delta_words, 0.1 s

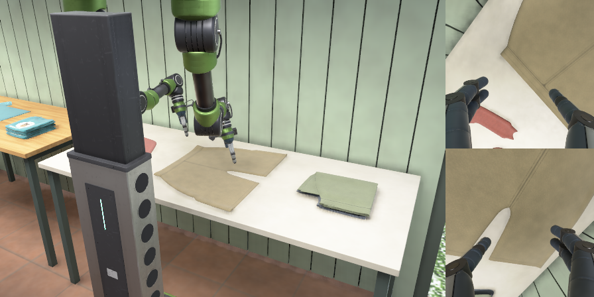R 28 750 1716, 17 93 32, -20 -29 94, 99, tips 0 -57 147, 12 58 148, -12 58 148. L -206 687 1900, 14 96 25, 21 22 -95, 100, tips 0 58 147, 12 -59 148, -12 -59 148. Base. Camera 856, -1 39 92, 100 2 0

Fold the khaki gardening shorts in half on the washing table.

R right 1 down 5 near 25 tipnear 2 ccw 10 tipright 3 close 13t500511500i500492500m500492500 L left 10 down 7 near 17 tipnear 3 ccw 8 tipright 1 close 14t500488501i500508501m500508501 B500500500
